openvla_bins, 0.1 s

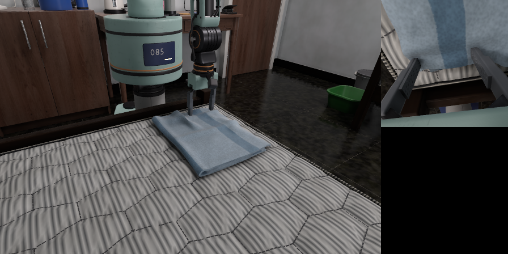R 36 -60 799, -3 87 48, -85 23 -47, 76. Camera 914, 2 -87 -50

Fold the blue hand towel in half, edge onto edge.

127 128 127 128 128 128 253
